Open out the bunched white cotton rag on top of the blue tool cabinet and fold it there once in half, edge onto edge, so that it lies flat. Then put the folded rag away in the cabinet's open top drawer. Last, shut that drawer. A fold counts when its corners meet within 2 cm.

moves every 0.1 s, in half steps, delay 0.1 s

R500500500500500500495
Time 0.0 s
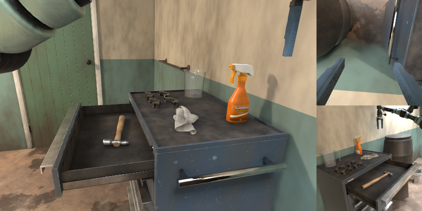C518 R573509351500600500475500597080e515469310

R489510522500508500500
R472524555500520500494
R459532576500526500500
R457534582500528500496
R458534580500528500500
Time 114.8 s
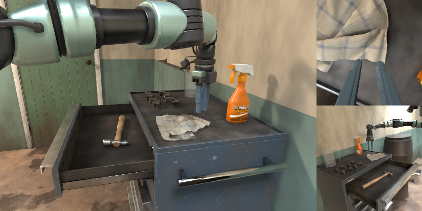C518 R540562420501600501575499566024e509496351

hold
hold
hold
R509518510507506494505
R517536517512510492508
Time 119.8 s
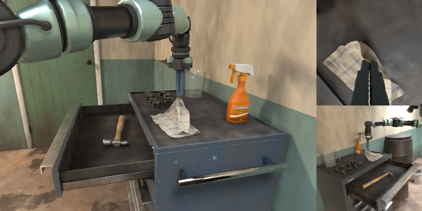C518 R521553441504600508590500456002e498492362

R461514511498532506500
R462516509498532506500
R463520507497532503500
R461522506497532503500
R466522504497530503500
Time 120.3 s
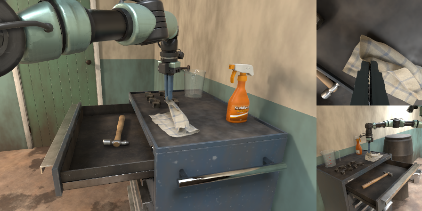C518 R510558443503600505572501430002e494494366

R480514503499520504500
hold
hold
hold
hold
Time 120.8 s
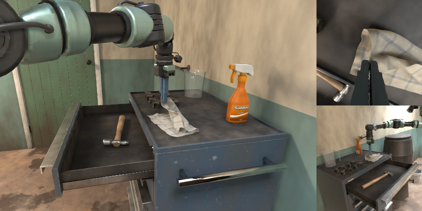C518 R507560444501600504563502422002e493495367

hold
R486516499497510501500
R470532499495520502500
R466538499496520500500
R470536499497518501500
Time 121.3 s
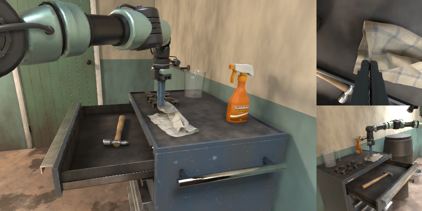C518 R503565444501600501555501417002e492497368

R473534498499516502500
R475532497499512502500
R486520499500508500500
hold
hold
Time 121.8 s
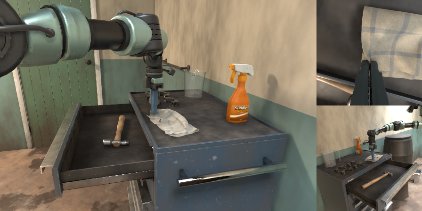C518 R497572443500600500545500411002e492500368

hold
hold
R493508497
R487516495
R493512497
R498504499
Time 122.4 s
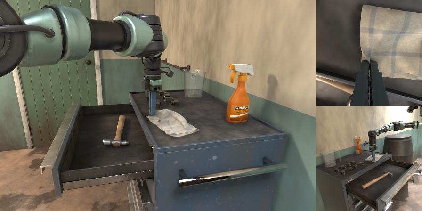C518 R495574443500600500545500411002e493501368

hold
hold
R500500500500500500516
hold
hold
hold
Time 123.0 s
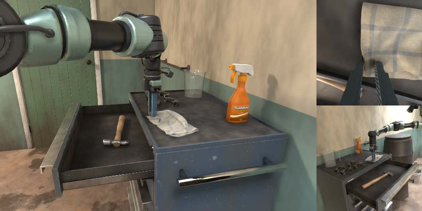C518 R495575443500600500546500411018e493501368

R501496498
R504472495
R510446491500500500504
R521446480
R533462466500500500507
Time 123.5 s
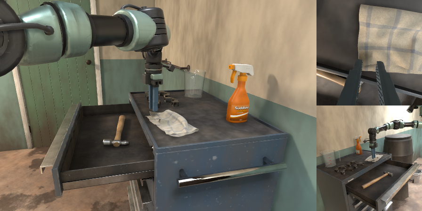C518 R498566440500600501546500411022e496496365

R544474453
R552482445499500502507
R558488441
R557490443
R534496464
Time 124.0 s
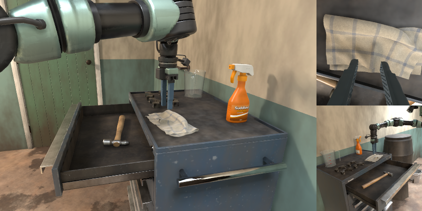C518 R510561427500600501545501411036e507491353

R510500487498500499500
R500500500
hold
R500502500500502500500
R493508502500514500500
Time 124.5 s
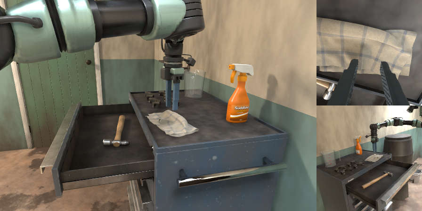C518 R513561424500600500545500411036e510490349

R485514505500526500500
R482518508500532500500
R482518508498534499503
R482516508498534499500
R484518509500532500500
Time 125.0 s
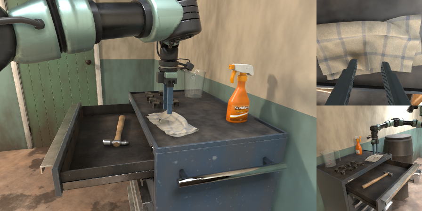C518 R509565425500600499517499401039e508492351

R487524506500526500500
R490532504500518500500
R495538502500510500500
R498540499
R500532500
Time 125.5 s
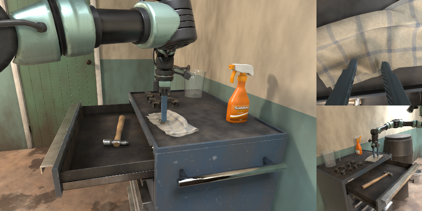C518 R506574426500600499502499400039e507496353

R500522500
R500512500
R500506500500500500504
R500506496
R499506491500500500510
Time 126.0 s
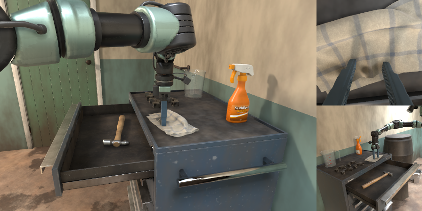C518 R506576426500600500502499400043e507497353

R501506487
R501506486498500499510
R501506486
R501506487499498502510
R501506486
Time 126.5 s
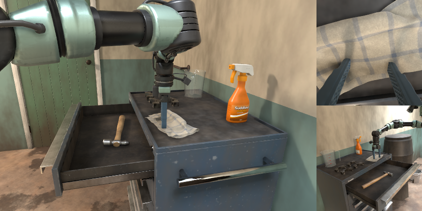C518 R506576424501600500502500400067e509497351

R501506487500500500506
R501506492
hold
hold
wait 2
R503482497
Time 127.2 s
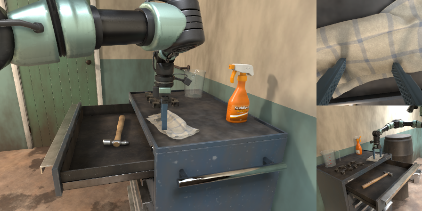C518 R506576422500600500502500400076e510496349

R509458495500500500490
R520448488500500500491
R531452480500500500478
R546458471
R554466466
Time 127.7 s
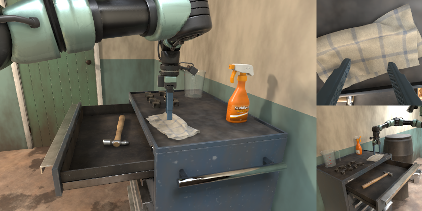C518 R512565418500600500502500400053e512491345

R537480478
R512494492
R502500501500500500500
hold
R497500501500498500500
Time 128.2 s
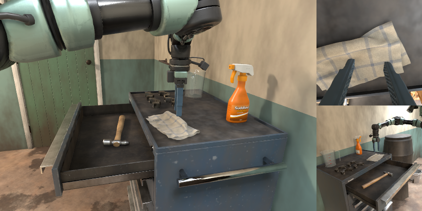C518 R518562415500600500502500400048e514488340

R487504501500486500500
R478508502500472500500
R475510503498468499500
R473510502498468499500
R473510502500466500500
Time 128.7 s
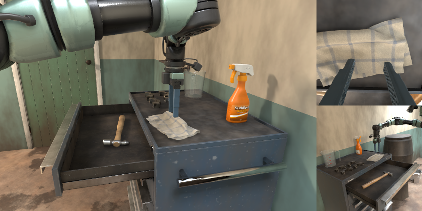C518 R513563415501600499522499402048e514489341

R473508502500466500500
R473508502498468499500
R473510504498468499500
R473510502498468499500
R475510503500468500500
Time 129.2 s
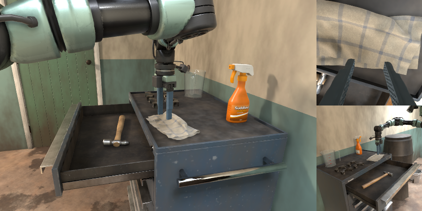C518 R506566416501600499552498415048e513490343

R480518503500474500500
R484526502500480500500
R491536501500488500500
R498540499
R500532500
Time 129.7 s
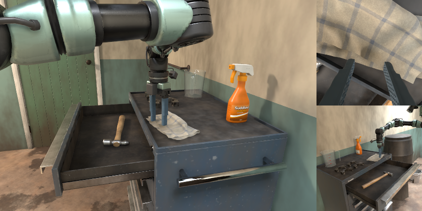C518 R502573416502600498567498426048e512493344

R500522500
R500512500
R501508498500500500505
R503508497
R504508495498500499507
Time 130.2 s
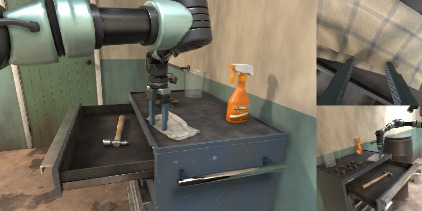C518 R502576416502600499567498426052e513496345

R507508492
R506508491497502501507
R507506492
R505506493498500499506
R507506492
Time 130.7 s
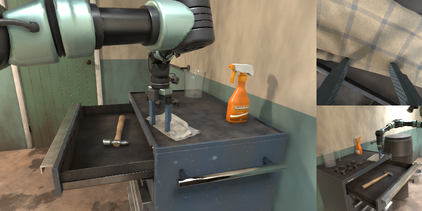C518 R503576415501600499567499426071e513496343

R506506491498500499504
hold
hold
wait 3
R506484496
R509460495498500499490
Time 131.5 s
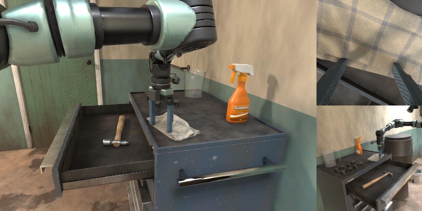C518 R504576414501600499567498426075e514495342

R519448497500500500492
R533452494500500500476
R551458490501500503500
R560464489
R540478492502500501500
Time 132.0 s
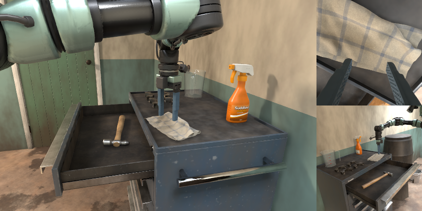C518 R511565413501600500567499426049e515490338

hold
hold
hold
hold
hold
R505502498500486500500
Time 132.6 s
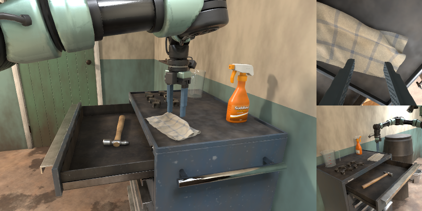C518 R516562411500600500567500426048e516489336

R509504493500470500500
R510506491500464500500
R510506491500462500500
R507504492500462500500
R507504492500464500500
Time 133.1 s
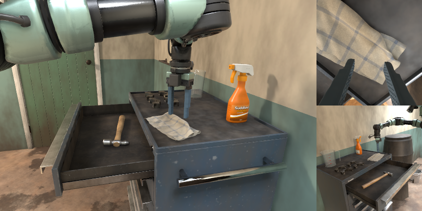C518 R518563410500600500584500446048e517490335

R510506491500464500500
R510506491499464497500
R508506490499464497500
R508506490500464500500
R509504493500464500500
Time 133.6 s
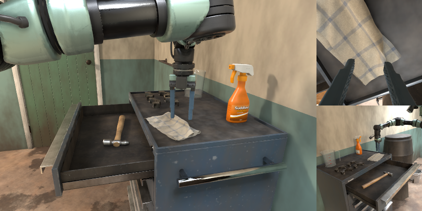C518 R521564407501600500598499479048e518491332

R509504493500464500500
R510506491500464500500
R510506491500464500497
R509504493500464500500
R509504493500464500500
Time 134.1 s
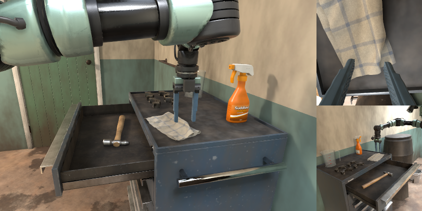C518 R523566405501600501599499514045e519493330

R510506491501464498500
R507506492501464498500
R507510492500466500500
R507518494498472499500
R504532495498484499500
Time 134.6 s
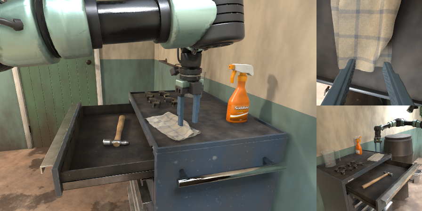C518 R526568403501600501588498547045e520494327

R501544498
R500540500
R499526502
R500512500
R500508500500500500503
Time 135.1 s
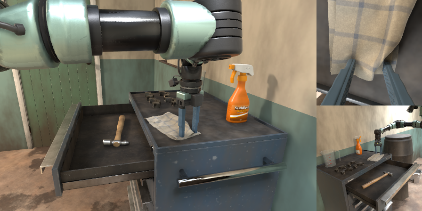C518 R526576402501600501585499553045e520499328

R502508501
R504506501500500500507
R505506504
R505506504500500500506
R507506505
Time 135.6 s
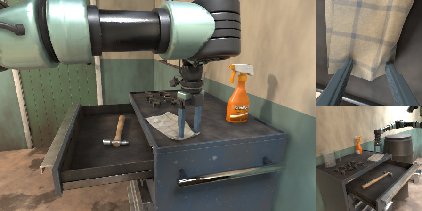C518 R527576403501600500584499554053e520499329

R507506503503500499506
R507506503
R506506502500502500503
hold
R502506501501500498500
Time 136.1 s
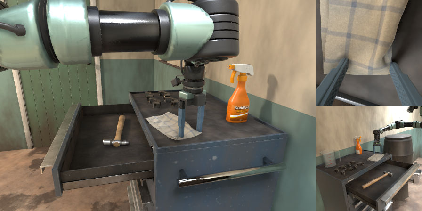C518 R528576404500600501585499553068e519500329

R502506501
hold
hold
R502484501
R501464503501500498493
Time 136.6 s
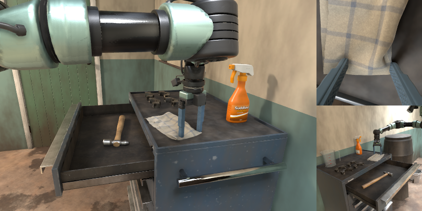C518 R528576404501600501584499554068e519499330

R496452511
R487452521500500500473
R480456535499500502500
R474462544499500504500
R485476528
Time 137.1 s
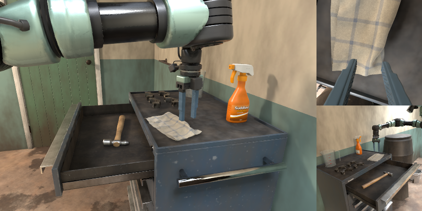C518 R525564410500600501584499554040e518494333

R494492509
hold
hold
R471514523501502498487
R444526544501504498477
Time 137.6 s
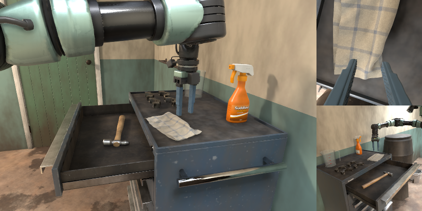C518 R523562413500600500585500553039e516493337

R440532547
R452534541501502498500
R471542525
R488548508
R497538501
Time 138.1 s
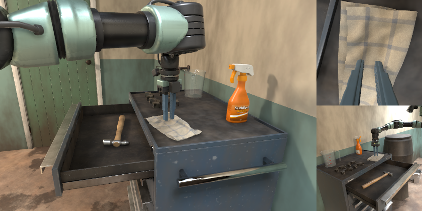C518 R511572423501600500586499551017e511498348

R500526500
R503514499
R503506499500500500508
R507506503
R510506506500500500516
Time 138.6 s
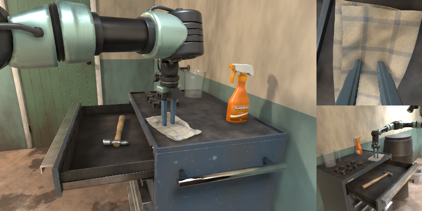C518 R511576423501600501586499551025e511500348

R514506508
R514506508500500500516
R516506508
R513506510500498500516
R516506508
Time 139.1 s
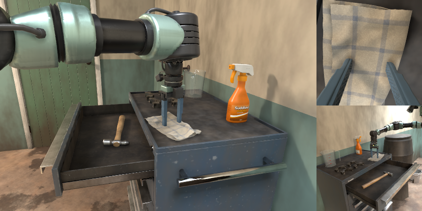C518 R515576425501600501586499552062e509501350

R514506508501500498509
hold
hold
R504506501
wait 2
R502482501
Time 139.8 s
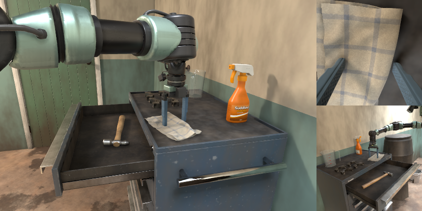C518 R517576427501600501586499552078e508502352

R502458501501502498500
R501454503501508498500
R499466504500516500496
R497478503500526500500
R496488505500532500500
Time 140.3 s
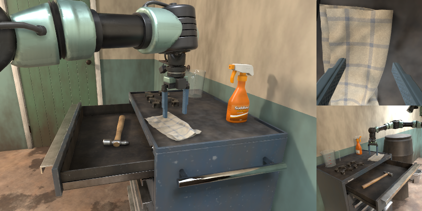C518 R517567427501600501590498544074e508497352

R496492505500534500500
R496494505500534500495
R498496506500534500500
R498498506499534502500
R496496505499534502500
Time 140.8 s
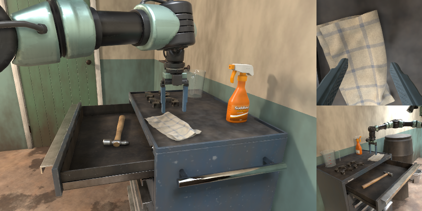C518 R516566429502600501599498515069e507496353

R494496504500534500496
R496496505500534500500
R496496505502534501497
R496496505500534500500
R496496505500534500500
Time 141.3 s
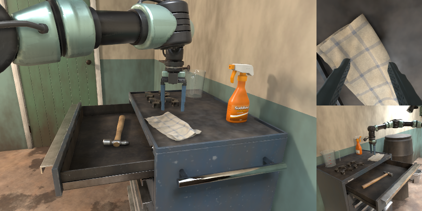C518 R515565430501600500598499482062e506495355

R495496507500534500500
R498496506500534500495
R498496506500534500500
R496496505500534500500
R494496504502534501500
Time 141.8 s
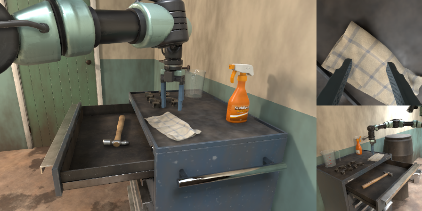C518 R514563431501600500587499450057e504495357

R495496507502534501495
R497496507500534500500
R496496505500534500500
R496496505500534500500
R497496503499532502500
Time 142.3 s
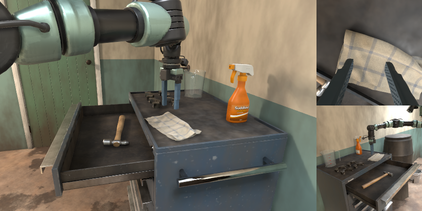C518 R512562433500600500565500424052e503494358

R499498502500518500500
R499500502500506500497
R500500500500500500497
hold
R500500500500500500500
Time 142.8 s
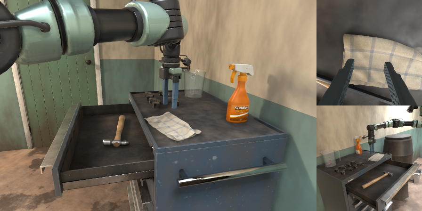C518 R512562434500600500553500415049e502494359

hold
hold
R488520502
R477540504
R472548506
R474546505
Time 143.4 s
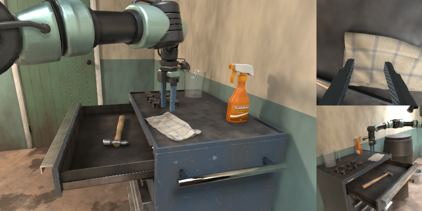C518 R509566434500600500553500415049e502496359

R481538503
R488530502
R495524502
R497520501
R500512500
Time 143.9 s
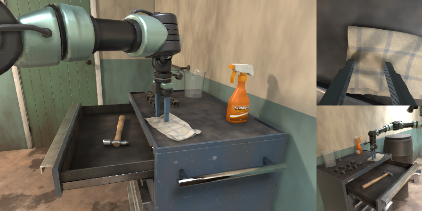C518 R505576435500600500553500415049e501501361

R501510498500500500490
R500510500498500499490
R498510499498500499490
R499510497499500502490
R501510498499500502490
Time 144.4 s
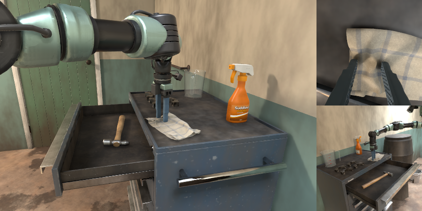C518 R505576435501600501553500415039e501501361

R501510498498500499490
R501510498498500499490
R501510498498500499490
R501510498498500499490
R501510496498500499495
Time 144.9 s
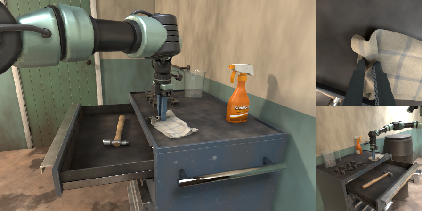C518 R505576435500600501553501415011e501501361

R501510496497500501495
hold
hold
hold
R501510498498500499490
